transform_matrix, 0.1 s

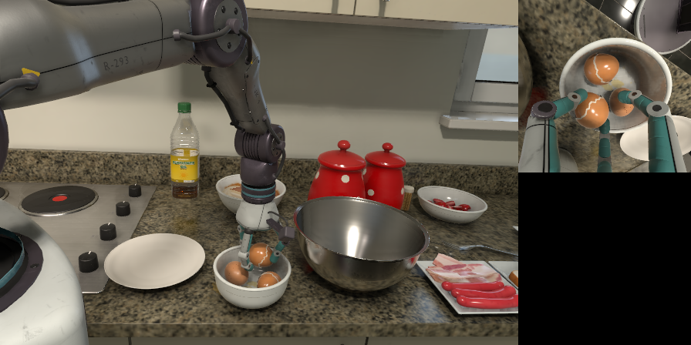R 507 87 71, 5 1 -100, -70 71 -3, 46, tips 0 -32 122, 23 13 122, -28 16 123. Camera 55 -292 458, 71 61 -35, 66 -75 6
matrix: -0.709 -0.703 0.049 0.507 -0.704 0.710 0.008 0.087 -0.040 -0.029 -0.999 0.071; gripper: 0.046; thumb: 0.000 -0.032 0.122; index: 0.023 0.013 0.122; middle: -0.028 0.016 0.123

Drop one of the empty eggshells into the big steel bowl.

matrix: -0.709 -0.703 0.047 0.507 -0.704 0.710 0.006 0.088 -0.038 -0.028 -0.999 0.103; gripper: 0.031; thumb: 0.000 -0.027 0.122; index: 0.021 0.012 0.122; middle: -0.021 0.012 0.122
